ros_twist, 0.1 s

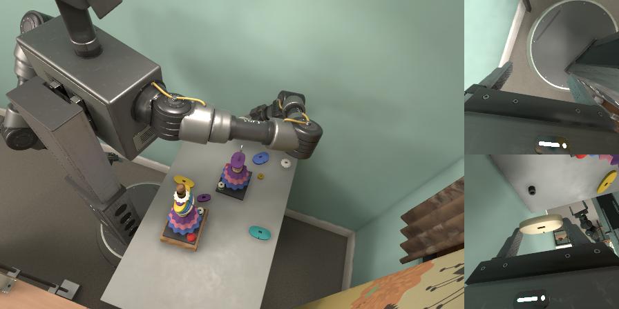R 454 -289 949, -15 63 -76, -97 -23 0, 81. L 44 164 579, 30 -22 -93, -86 -48 -16, 110. Base. Camera -284 -640 1967, 48 25 -84, 58 -81 9

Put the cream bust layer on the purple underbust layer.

right_twist: {linear: {x: -0.124, y: -0.071, z: 0.237}, angular: {x: -0.02, y: 0.01, z: 0.07}}
right_gripper: {position: 0.078}
left_twist: {linear: {x: 0.000, y: 0.000, z: 0.000}, angular: {x: 0.00, y: 0.00, z: 0.00}}
left_gripper: {position: 0.110}
cmd_vel: {linear: {x: 0.000, y: 0.000}, angular: {z: 0.00}}
